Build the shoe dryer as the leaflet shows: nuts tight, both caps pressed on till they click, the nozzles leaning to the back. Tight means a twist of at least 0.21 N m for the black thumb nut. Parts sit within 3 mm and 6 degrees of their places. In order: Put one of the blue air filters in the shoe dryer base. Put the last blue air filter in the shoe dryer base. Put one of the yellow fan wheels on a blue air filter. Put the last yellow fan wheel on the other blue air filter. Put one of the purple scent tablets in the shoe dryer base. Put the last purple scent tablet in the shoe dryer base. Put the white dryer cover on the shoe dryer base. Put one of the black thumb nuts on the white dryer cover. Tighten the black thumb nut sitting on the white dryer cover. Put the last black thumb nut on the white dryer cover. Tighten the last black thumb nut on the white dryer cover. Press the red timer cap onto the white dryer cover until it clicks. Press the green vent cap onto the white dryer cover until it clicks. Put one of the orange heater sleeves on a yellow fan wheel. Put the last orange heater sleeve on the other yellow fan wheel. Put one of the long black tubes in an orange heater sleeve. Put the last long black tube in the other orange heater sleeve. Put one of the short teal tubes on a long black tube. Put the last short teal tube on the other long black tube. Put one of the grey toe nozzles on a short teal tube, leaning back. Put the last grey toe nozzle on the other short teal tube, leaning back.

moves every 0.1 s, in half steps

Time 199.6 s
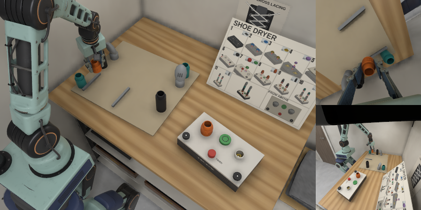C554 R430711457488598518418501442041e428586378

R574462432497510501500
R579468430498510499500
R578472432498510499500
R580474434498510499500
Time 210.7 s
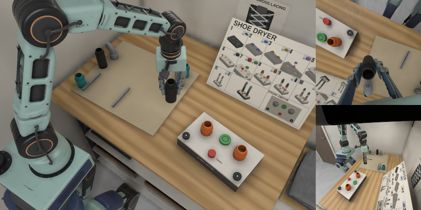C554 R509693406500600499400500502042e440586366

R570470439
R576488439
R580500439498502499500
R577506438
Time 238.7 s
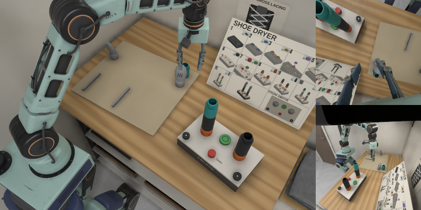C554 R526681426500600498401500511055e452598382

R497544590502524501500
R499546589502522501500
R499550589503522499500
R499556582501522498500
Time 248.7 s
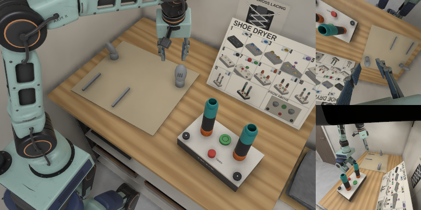C554 R508660418501598520400501503055e431582360

R423512581509482503500
R430518582508482501500
R433524583510482501500
R432526582509482503500
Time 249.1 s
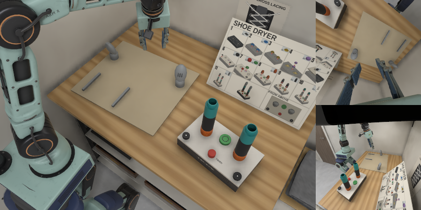C554 R492663436497596527401500489055e427582361

R433532578509484503500
R434538575510484501500
R431546571510482501500
R435554566509482503500
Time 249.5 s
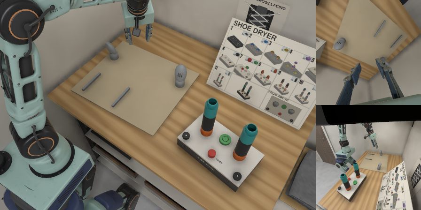C554 R477672453492594532403500476055e428583365

R435564565509482503500
R441568562509482503500
R444568557509484503500
R447572556509484503500
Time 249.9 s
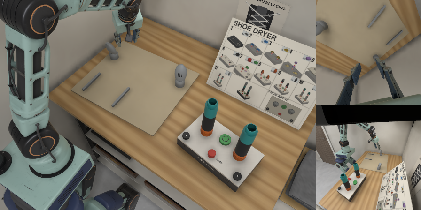C554 R463687467485592537407499464055e433586373

R449576556509482503500
R450580559509482505500
R455578556507484504500
R462572550508484503500
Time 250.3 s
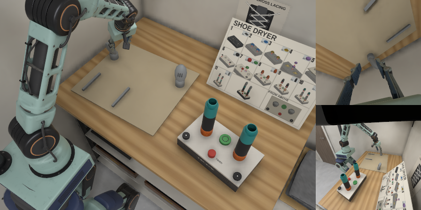C554 R454702478478589539412499453055e442593384

R469562542508486503500
R477550530508490503500
R487534519506494502500
R495518509504496501500
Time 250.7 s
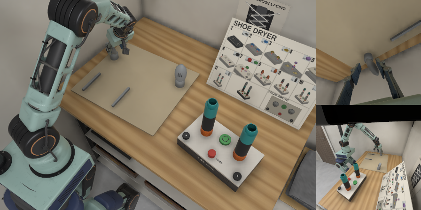C554 R447715487472587541417499444055e449601391

hold
hold
hold
hold
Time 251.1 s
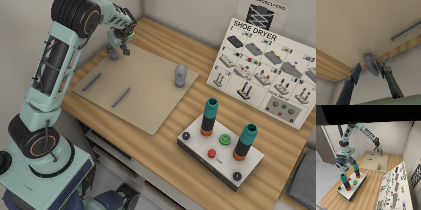C554 R447716487471586541418500443055e450602391

R496512505
R492526512
R490538518497500501500
R488544521
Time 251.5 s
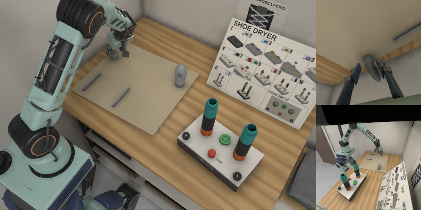C554 R445722490471587540418499443055e451605395

R485542520
R485536514
R490524509
R496514507
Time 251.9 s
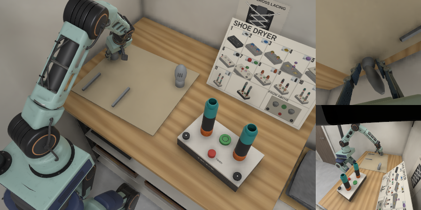C554 R442729493471587540418499443055e452610400

R499508504
hold
hold
R500498500501500498476
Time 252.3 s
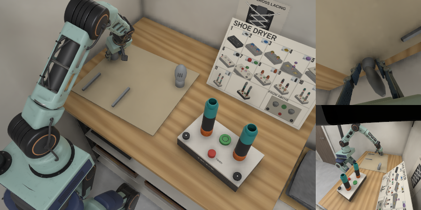C554 R442730494471587540418499443055e453611401

hold
hold
hold
hold
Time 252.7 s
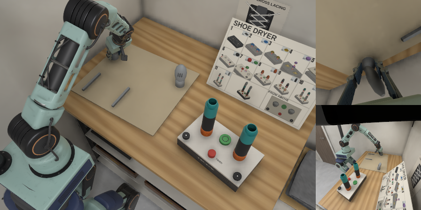C554 R442729494472587541418500443042e452610400

hold
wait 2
R500484500500502500500
R501462498500504500500
R504440493500514500500
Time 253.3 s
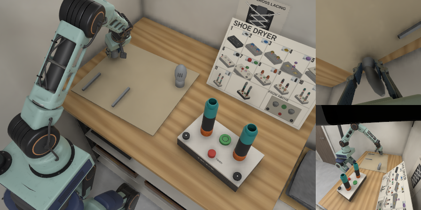C554 R443724493473587542416500446042e451608399

R510426489500526500500
R515420482500532500500
R520420477499534502500
R527424471499536502500
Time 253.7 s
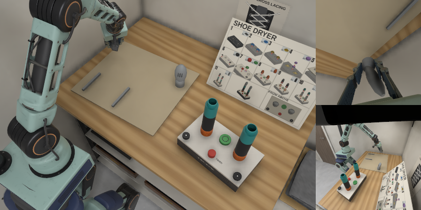C554 R446708490482586547406500465042e440595389

R533428465498536499500
R539432461498536499500
R540438459500536500500
R545442456500536500500
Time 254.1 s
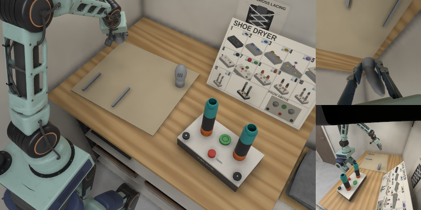C554 R455692480498586550400499496042e428586377

R548444453498536499500
R549446451497536501500
R549450451500536500500
R547452449500536500500
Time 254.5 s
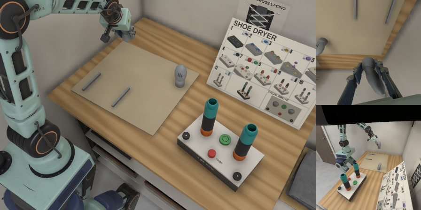C554 R465680469511586549403499524042e420581367

R549454445498536499500
R551456444498538499500
R553464444498538499500
R554468442500536500500
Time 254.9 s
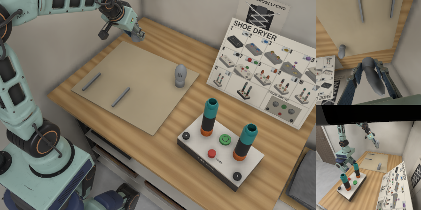C554 R476671457524587544414499550042e414579358

R556472441500536500500
R559476440498536499500
R561476441498538499500
R557480439498536499500
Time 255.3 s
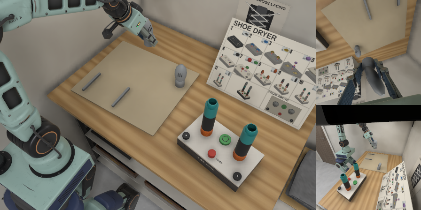C554 R489665443535587535431499572042e412579353

R556484437500536500500
R556488435500538500500
R558492437498538499500
R558494437498536499500
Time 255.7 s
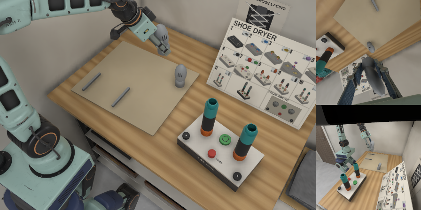C554 R502663429543587524454499589042e411579351

R556498435500536500500
R557500433501536498500
R560500432499536497500
R560500432498538499500
